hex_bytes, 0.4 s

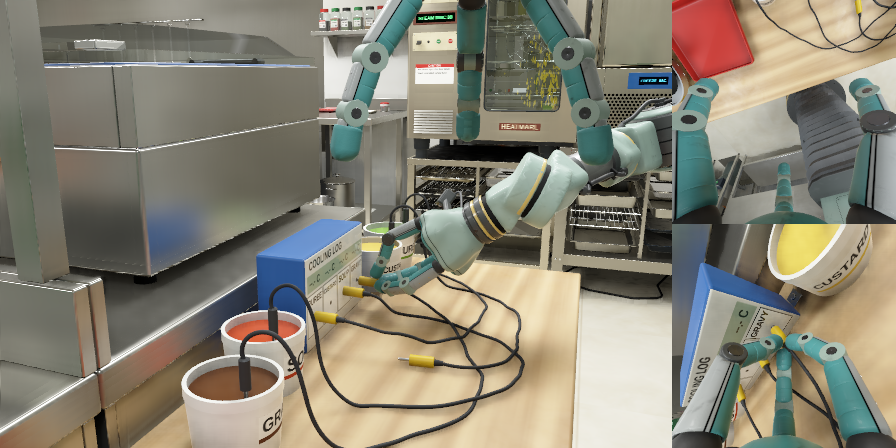R 64 279 818, -76 57 30, 53 82 -21, 6, tips 0 -10 147, 10 5 147, -10 6 147. L 84 39 400, 0 100 0, 22 0 98, 142, tips 0 82 147, 71 -41 147, -71 -41 147. Camera 328, 0 24 97, 100 1 0

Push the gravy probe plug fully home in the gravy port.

7FE7C5837800800800F9A8008008008008008008008008007FB8007FD800800800000800800800800800800800800800
